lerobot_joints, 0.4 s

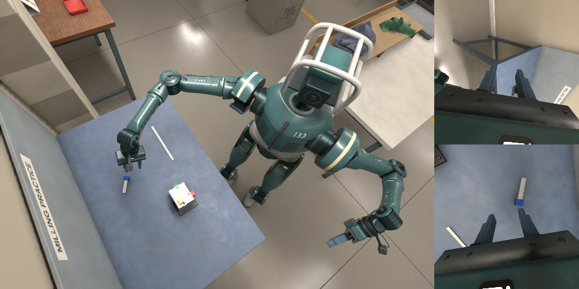R joints 83 62 -85 76 -94 74 -46, 554 -434 114, 23 4 -97, 85 -50 18, 46. L joints -57 49 74 137 -84 67 66, 310 395 209, 66 -31 -69, 57 -38 72, 38. Torso joints 455. Base. Camera 656 3 1092, -40 -20 -90, -60 79 9
{"right_j1.pos": 82.7, "right_j2.pos": 62.3, "right_j3.pos": -85.5, "right_j4.pos": 76.2, "right_j5.pos": -93.8, "right_j6.pos": 73.9, "right_j7.pos": -46.2, "right_grip.pos": 42, "left_j1.pos": -57.1, "left_j2.pos": 48.9, "left_j3.pos": 74.1, "left_j4.pos": 136.7, "left_j5.pos": -83.6, "left_j6.pos": 67.3, "left_j7.pos": 65.9, "left_grip.pos": 35, "t1.pos": 455.0, "forward.pos": 0.0, "left.pos": 0.0, "turn_left.pos": 0.0}

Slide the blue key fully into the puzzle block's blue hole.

{"right_j1.pos": 78.8, "right_j2.pos": 57.2, "right_j3.pos": -82.1, "right_j4.pos": 56.8, "right_j5.pos": -84.1, "right_j6.pos": 72.3, "right_j7.pos": -42.0, "right_grip.pos": 42, "left_j1.pos": -57.1, "left_j2.pos": 48.9, "left_j3.pos": 74.0, "left_j4.pos": 136.7, "left_j5.pos": -83.6, "left_j6.pos": 67.3, "left_j7.pos": 65.9, "left_grip.pos": 35, "t1.pos": 455.0, "forward.pos": 0.0, "left.pos": -0.2, "turn_left.pos": 0.0}
